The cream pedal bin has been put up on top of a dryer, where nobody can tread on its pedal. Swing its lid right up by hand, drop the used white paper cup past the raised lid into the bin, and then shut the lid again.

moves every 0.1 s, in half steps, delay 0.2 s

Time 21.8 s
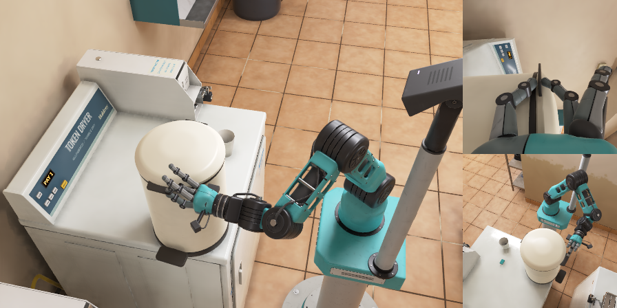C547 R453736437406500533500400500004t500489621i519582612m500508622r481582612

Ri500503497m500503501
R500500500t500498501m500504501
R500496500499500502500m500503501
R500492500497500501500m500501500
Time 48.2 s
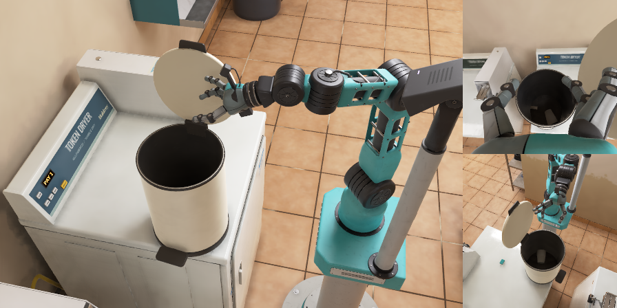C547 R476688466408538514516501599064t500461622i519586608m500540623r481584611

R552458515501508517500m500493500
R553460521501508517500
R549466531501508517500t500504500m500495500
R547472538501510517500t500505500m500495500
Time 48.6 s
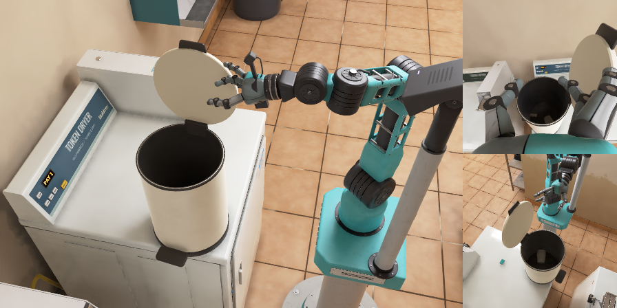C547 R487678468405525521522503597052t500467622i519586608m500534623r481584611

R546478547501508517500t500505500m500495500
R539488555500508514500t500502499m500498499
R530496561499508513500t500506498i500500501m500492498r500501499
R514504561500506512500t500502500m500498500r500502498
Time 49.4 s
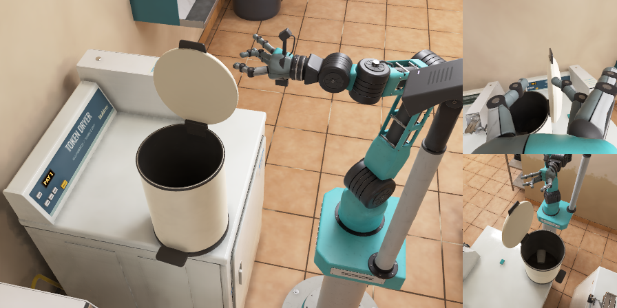C547 R500672489405504531531508595035t500474622i519586608m500524623r481584611

R453504530t500499500m500502501
R456502525i500502498
R458500519t500501500i500503497m500499500r500503497
R462500516t500505499i500502498m500493498r500502498
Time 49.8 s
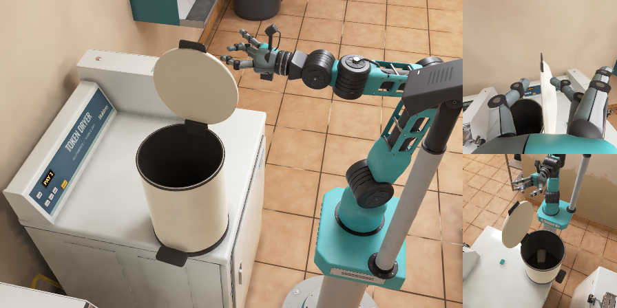C547 R492673498405501533533509594031t500476621i519583611m500522623r481583611

R464502516t500502500i500504497m500497500r500503497
R468502513t500502500i500503497m500496500r500503497
R473502509i500504496m500501501
R476500509t500502500i500503497m500497500
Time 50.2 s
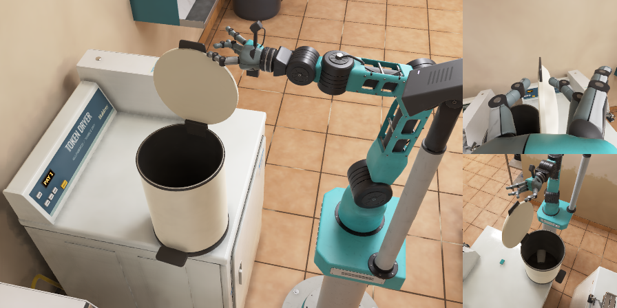C547 R483673501405501533533509594026t500478621i519582612m500519622r481583612

R481500507t500500501m500501501
R484500507
R491498504t500502500m500499500
R492500502t500503499i500503497m500495498
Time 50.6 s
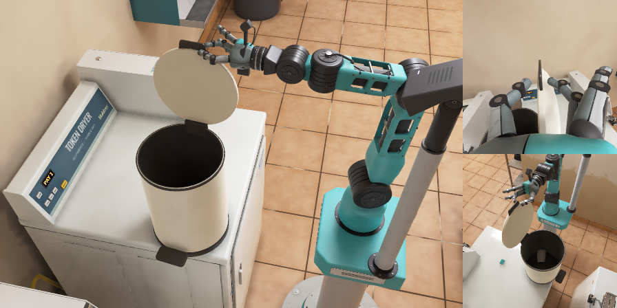C547 R478674503405501532532509594024t500479621i519583612m500518623r481583612

Rt500502500m500499500
R497502501t500503499m500496499
Rt500506499i500501499m500492498r500501499
Rt500502500i500504496m500498500r500504497
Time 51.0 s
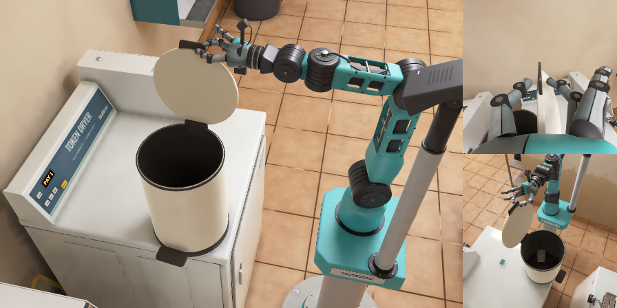C547 R476673504405501533532509594020t500481621i519582612m500516622r481583612

Rt500500501m500501501
Rt500503499i500504497m500497499r500504497
Rt500500501i500504496m500501501r500503497
Rt500501500m500499500
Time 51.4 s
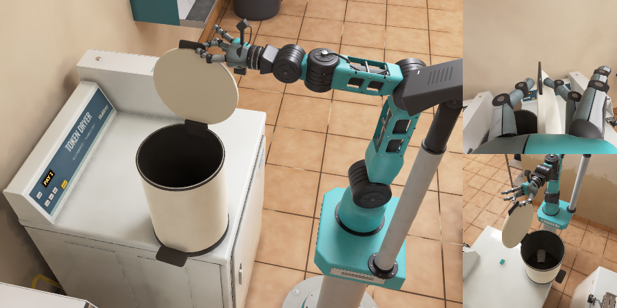C547 R476674504405501533532509594015t500483621i519582612m500513622r481583611

Rt500504499i500501499m500495499r500500499
Rt500501500i500502498m500501501r500501499
Rt500502500i500501500m500498500
Rt500505499i500498502m500494498r500499501
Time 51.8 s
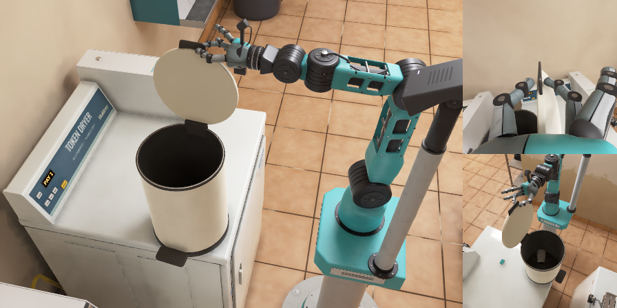C547 R476674504405501533532509594013t500484621i519585609m500512622r481585609

Rt500501501i500501500m500499501r500501500
Rt500501500m500499500
Rt500503499i500499501m500495498r500498501
Rt500509497i500496503m500487494r500495504
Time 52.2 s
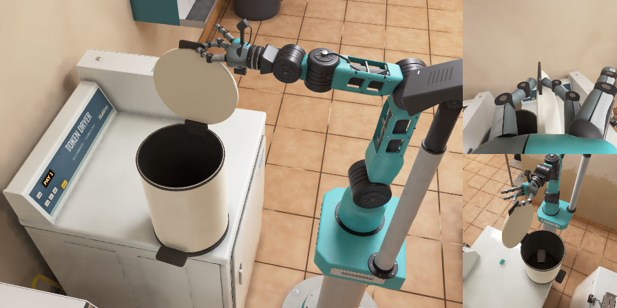C547 R476674504405501533532509594006t500488621i519585609m500508622r481585609

Rt500510496i500494505m500485493r500495504
Ri500494505r500495504
Ri500495504m500489495r500495504
Rt500506497i500495504m500491496r500495504
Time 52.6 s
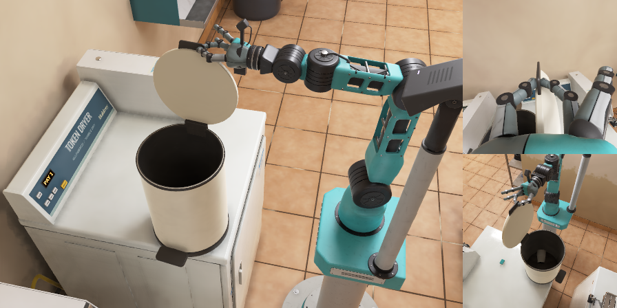C547 R476674504405501533532509594001t500490621i519582612m500505621r481583611

Rt500505498i500496503m500492497r500494504
Rt500504499i500497502m500494498r500494504
R499498497502500501500r500494504
R499498494503500499500t500503499m500495498r500494503
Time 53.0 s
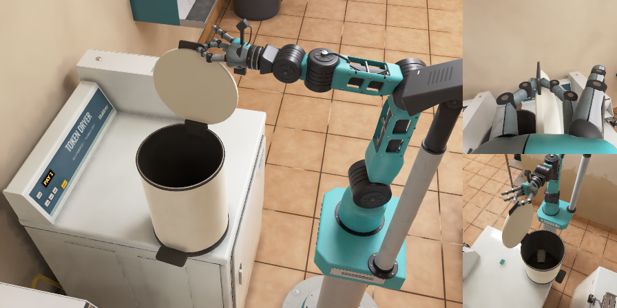C547 R476674504405501533532509594001t500490620i519577616m500505621r481577615

R496498488506500499500t500502499m500496498
R492496483508500498500t500501499i500501499m500498499r500498501
R491496476511500497500i500502498m500499500r500503498
R490498470512502496500t500501500i500503498r500506497
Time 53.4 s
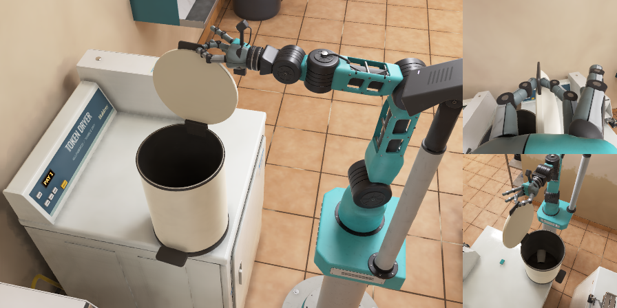C547 R476673503405500533533507594001t500490621i519575618m500506622r481570620

R487500464516500493500t500502500i500501499m500496499
R483502459519500493500i500499501m500495498r500502499
R483504452521500492500i500499501
R482506446523500493500i500499500m500497499r500500499
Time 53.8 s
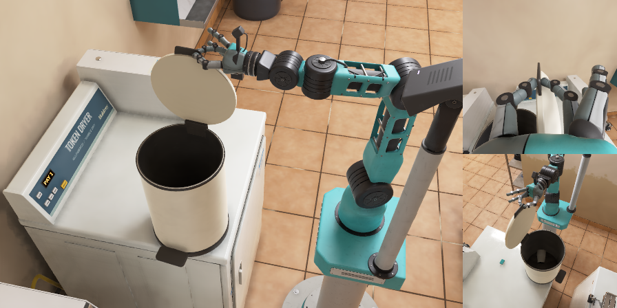C547 R474673496406500533533497594003t500489621i519577616m500507622r481574617

R480508445524500491500t500501500i500502498m500498500r500502499
R480512445524500491500i500504497m500499500r500504498
R479516447525500490500i500504497m500499500r500505497
R482518449526500492500t500500499i500504497r500504497
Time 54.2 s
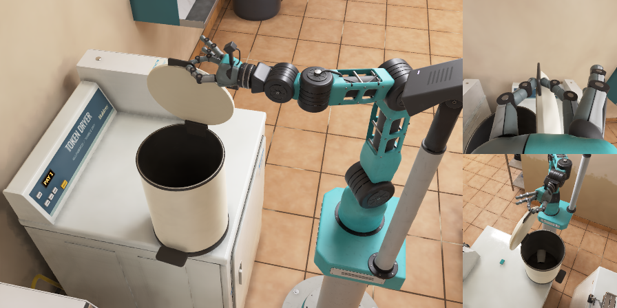C547 R470674486406500533532480592002t500489621i519575617m500507622r481574617

R480524448526500492500t500499500i500503498m500500499r500504497
R482526449525500490500i500503498r500504497
R481526451525500490500i500502498
R481528451525500490500t500501500i500502498
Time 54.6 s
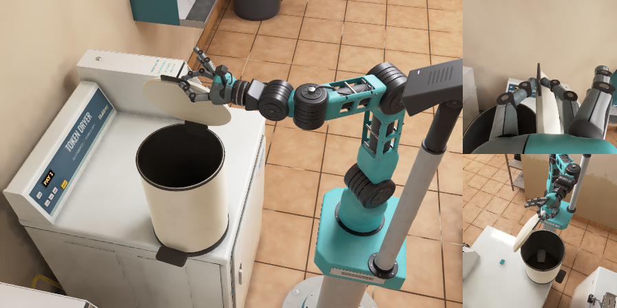C547 R466678474406500533530461587003t500489621i519581613m500507623r481580614

R483532452526500492500t500503499i500501499m500497499r500499500
R485532453526500492500t500505498i500501500m500494498r500498502
R485534456524500491500i500499501r500495503
R486538458525500490500i500498501m500495499r500495504
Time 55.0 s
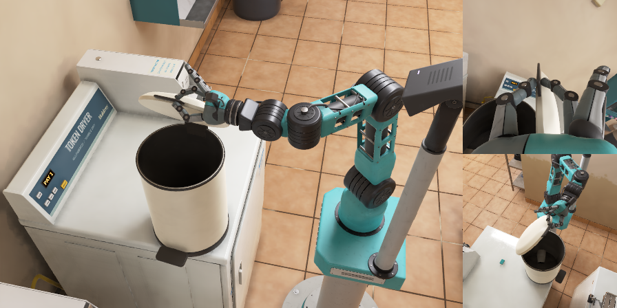C547 R462684464406500533527443577004t500489621i519581613m500507622r481582612

R488540459525500490500t500503499m500497499r500496503
R486542458524500491500t500502500m500498500r500497502
R485544463524500491500t500501500i500498501m500499500r500499500
R486546466527500491500i500499500m500499500r500502499
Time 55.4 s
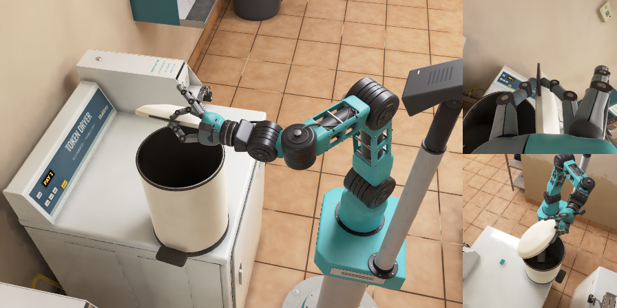C547 R459692455406500533523428565002t500489621i519579614m500506622r481577616

R488550469527500491500i500501499m500500499r500504497
R488550469524500491500t500500499i500503498r500505497
R489552472524500491500t500500499i500504497r500504496
R491552476525500490500t500499500i500504498m500500501r500505496
